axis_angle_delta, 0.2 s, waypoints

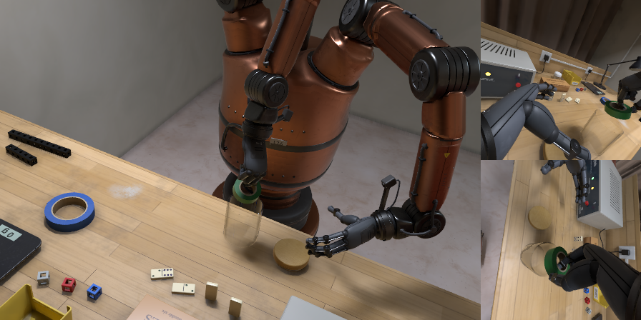R 400 52 925, -14 -40 -91, 71 60 -37, 1, tips 13 30 104, 13 50 105, 6 38 53, -9 36 47. L 430 242 903, -8 -95 -31, -100 8 0, 81, tips 12 23 96, 18 -101 97, 3 -102 98, -11 -102 95. Camera 1144 315 1562, -75 -28 -60, -42 90 11

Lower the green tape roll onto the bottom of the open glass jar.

right position: 0.1 -0.2 0.0; rotation: 0.92 0.01 0.40 0.1; gripper: 0.0; thumb: 0.2 0.9 -0.3; index: 0.2 -1.0 -0.3; middle: 0.0 0.0 0.0; ring: 0.0 0.0 0.0
left position: 0.1 -0.2 0.0; rotation: 0.97 -0.02 0.25 0.3; thumb: 0.0 0.0 -0.1; index: 0.0 0.0 0.0; middle: 0.0 0.0 0.0; ring: 0.0 0.0 0.0
